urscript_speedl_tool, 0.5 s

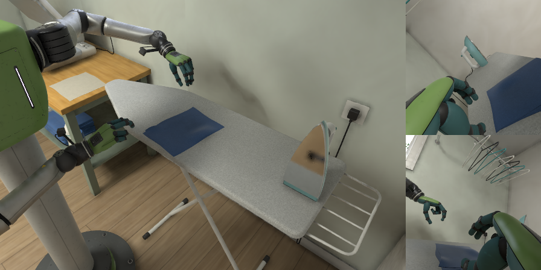R -269 635 805, 59 42 69, 57 -82 1, 44, tips 15 17 124, 23 76 125, 6 76 125, -10 40 66, -21 39 59. L -74 593 1069, 31 90 -32, -62 44 65, 43, tips 15 -18 125, 24 -76 126, 7 -76 125, -10 -40 66, -21 -39 59. Camera 1590, 0 63 77, 100 0 0

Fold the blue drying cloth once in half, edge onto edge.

speedl(in_tool([0.004, 0.003, -0.042, 0.00, 0.00, 0.00]), a=5) # right
rq_move(122) # right
set_thumb([0.000, 0.000, 0.000]) # right
set_index([0.000, 0.000, 0.000]) # right
set_middle([0.000, 0.000, 0.000]) # right
set_ring([0.000, 0.000, 0.000]) # right
set_little([0.000, 0.000, 0.000]) # right
speedl(in_tool([-0.008, -0.019, -0.047, -0.15, 0.01, 0.02]), a=5) # left
rq_move(123) # left
set_thumb([0.000, 0.000, 0.000]) # left
set_index([0.000, 0.000, 0.000]) # left
set_middle([0.000, 0.000, 0.000]) # left
set_ring([0.000, 0.000, 0.000]) # left
set_little([0.000, 0.000, 0.000]) # left
